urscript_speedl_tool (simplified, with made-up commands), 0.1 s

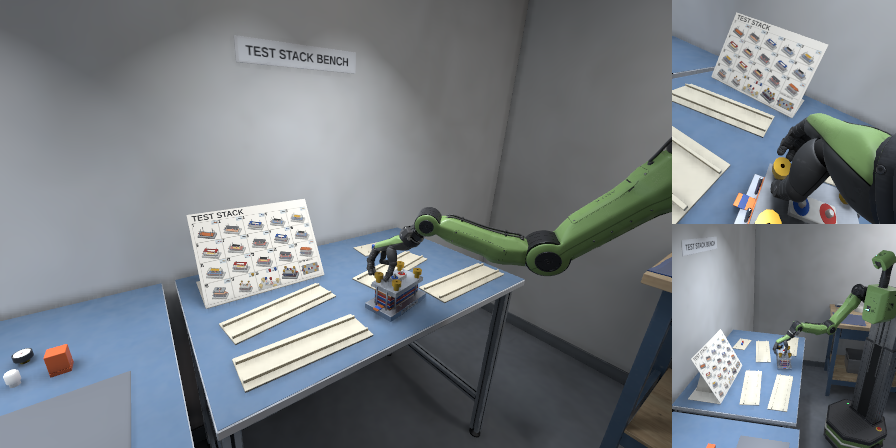R 135 448 833, -22 96 -18, -64 0 77, 36, tips 14 21 124, 24 73 125, 6 72 125, -10 40 64. Base. Camera 559, 0 32 95, 100 -1 0

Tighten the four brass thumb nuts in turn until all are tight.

speedl(in_tool([0.004, 0.001, -0.019, 0.00, 0.00, 0.00]), a=5)
rq_move(159)
set_thumb([0.010, 0.005, -0.001])
set_index([0.000, 0.000, 0.000])
set_middle([0.000, 0.000, 0.000])
set_ring([0.000, 0.000, 0.000])
set_base([0.000, 0.000, 0.00])
